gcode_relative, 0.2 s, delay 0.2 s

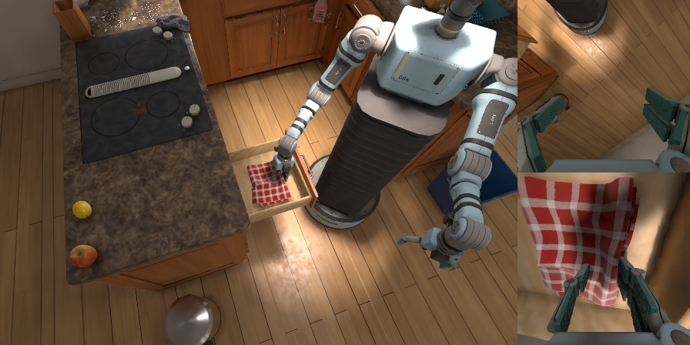R 372 -330 757, 23 1 -97, -70 70 -16, 45. L 552 212 1078, 0 0 -100, 0 100 0, 120. Camera 923 -159 1970, -39 -20 -90, -45 89 0

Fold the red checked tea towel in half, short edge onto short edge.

T1 G91 G1 X1.8 Y0.9 Z0.6 A0.0 B1.2 C0.0 S67.7
